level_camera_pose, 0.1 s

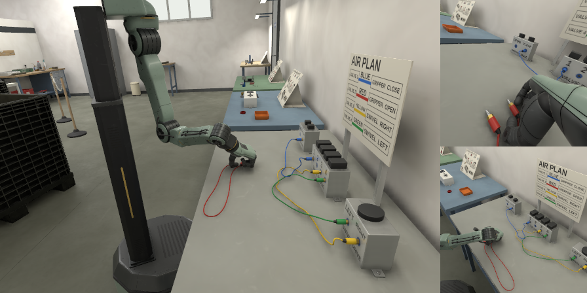R 71 545 1070, -11 94 33, 95 1 30, 16, tips 23 32 129, 23 81 130, 8 53 89, -14 48 79. Base. Camera 1343, -2 38 92, 100 5 0
R518636517489594533595501530016t500500500i500500500m500500500r500500500 B500500500

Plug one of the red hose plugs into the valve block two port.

R518636518489594533595501530009t500505500i500495500
